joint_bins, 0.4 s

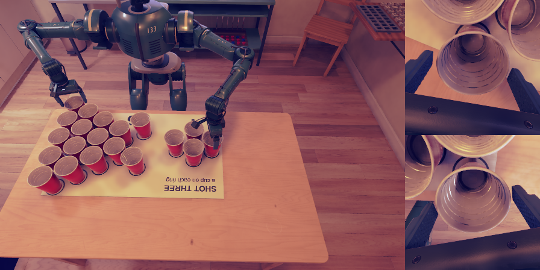R joints 83 91 -90 132 -95 84 -154, 302 -358 125, 0 0 -100, 26 -97 0, 101. L joints 86 56 -88 85 88 -88 -49, 510 342 131, -1 0 -100, -98 -20 1, 101. Torso joints 328. Base. Camera 1108 296 975, -58 0 -81, -1 100 1

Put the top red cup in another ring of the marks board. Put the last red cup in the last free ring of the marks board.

133 129 135 129 136 137 127 234 142 128 137 130 134 107 131 234 128 128 128 128
